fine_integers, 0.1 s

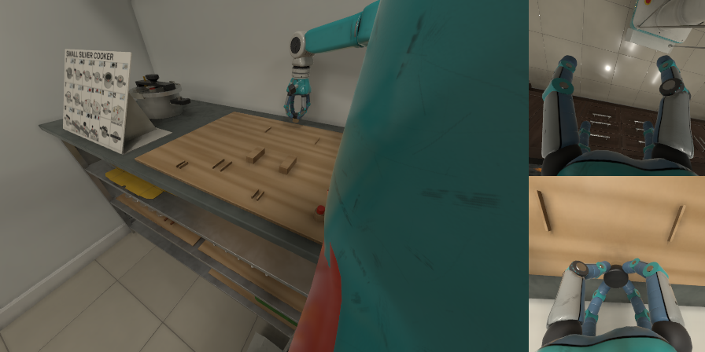R 353 -723 67, 0 -1 -100, 77 -63 0, 27, tips 0 -21 123, 20 0 122, 0 20 123, -21 0 123. L 302 298 146, 0 0 -100, -50 -87 0, 126, tips 0 73 123, 73 0 123, 0 -73 123, -73 0 123. Base. Head -60 38. Camera 119 -75 296, 39 -68 -62, -87 -50 0
35310,-72302,6691,28355,13415,-54,2724,0,-2108,12265,1963,0,12234,0,1956,12289,-2111,0,12277,30185,29781,14649,-30326,8112,11,12610,0,7271,12312,7278,0,12309,0,-7279,12308,-7277,0,12310,0,0,0,-10463,6624

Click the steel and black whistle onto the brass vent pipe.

35386,-71946,7919,28361,13414,-72,1273,0,-481,11495,-38,-100,11134,-200,-244,11189,175,-100,10995,30184,29788,14649,-30327,8113,12,12610,0,7274,12311,7281,0,12308,0,-7281,12308,-7279,0,12308,-14,0,3,-10435,6627
